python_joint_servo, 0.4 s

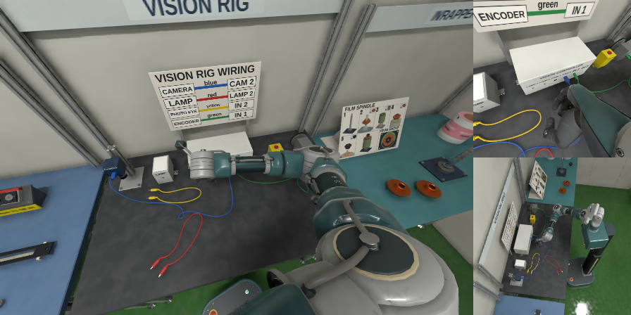R joints 50 41 -71 114 33 -91 136, 512 -85 138, 18 44 -88, 48 -82 -32, 8, tips 18 31 106, 18 64 108, 7 43 74, -10 40 66, -21 39 59. Torso joints 845. Base. Camera 122 -40 712, 57 -30 -77, -47 -88 0
arm.servo_j([0.876, 0.721, -1.240, 1.992, 0.577, -1.585, 2.375])
arm.gripper.move(0.008)
arm.move_thumb(0.018, 0.031, 0.106)
arm.move_index(0.018, 0.064, 0.108)
arm.move_middle(0.007, 0.043, 0.074)
arm.move_ring(-0.010, 0.040, 0.066)
arm.move_little(-0.021, 0.039, 0.059)
torso.move(0.845)
base.move(0.000, 0.000, 0.000)

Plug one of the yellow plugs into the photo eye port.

arm.servo_j([0.954, 0.474, -1.362, 1.808, 0.466, -1.565, 2.229])
arm.move_index(0.017, 0.064, 0.108)
arm.move_middle(0.006, 0.043, 0.074)
